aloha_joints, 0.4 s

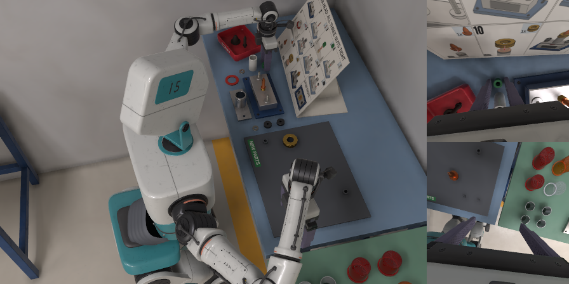R joints 137 66 -98 116 124 -112 56, 320 -300 173, 0 0 -100, 0 -100 0, 128. L joints 107 53 -108 63 -79 91 1, 543 456 8, 0 0 -100, -12 -99 0, 37. Torso joints 207. Base. Camera -43 -844 1425, 15 57 -81, 95 -32 -4
[1.872, 0.927, -1.885, 1.093, -1.380, 1.593, 0.022, 0.29, 2.387, 1.148, -1.705, 2.020, 2.162, -1.961, 0.970, 1.00, 0.207, 0.000, 0.000, 0.000]

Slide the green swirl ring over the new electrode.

[1.871, 0.928, -1.885, 1.093, -1.380, 1.592, 0.022, 0.12, 2.387, 1.148, -1.705, 2.020, 2.162, -1.961, 0.970, 1.00, 0.207, 0.000, 0.000, 0.000]
